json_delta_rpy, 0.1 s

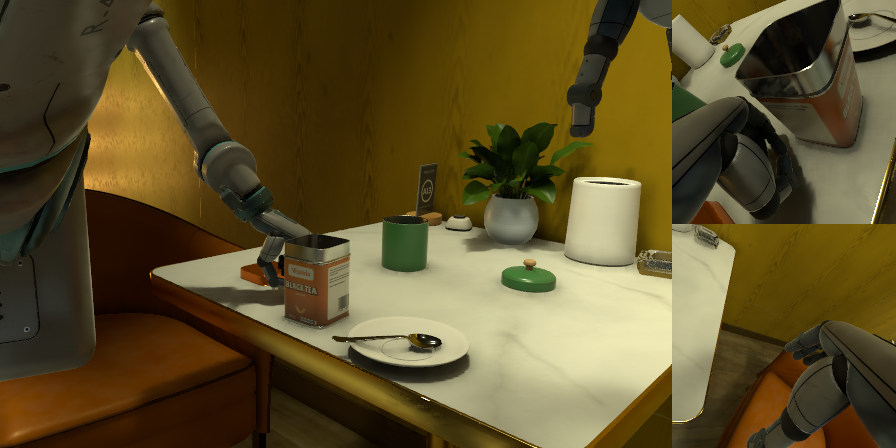R 514 -249 1047, 0 0 -100, 99 -15 0, 93, tips 15 -10 122, 21 103 119, 4 105 123, -13 105 119, -28 102 98. L 433 251 766, -5 -9 -99, -96 29 3, 0, tips 18 -39 103, 20 -53 102, 6 -36 85, -9 -31 77, -18 -32 69. Camera 107 -544 1058, 44 88 -21, 90 -44 2

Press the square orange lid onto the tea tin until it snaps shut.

{"left": {"position": {"x": 0.3, "y": 1.0, "z": -1.0}, "rotation": {"roll": 0.4, "pitch": -0.2, "yaw": -0.5}, "thumb": {"thumb_x": -0.1, "thumb_y": 1.0, "thumb_z": 0.0}, "index": {"index_x": 0.1, "index_y": -1.6, "index_z": 0.5}}}
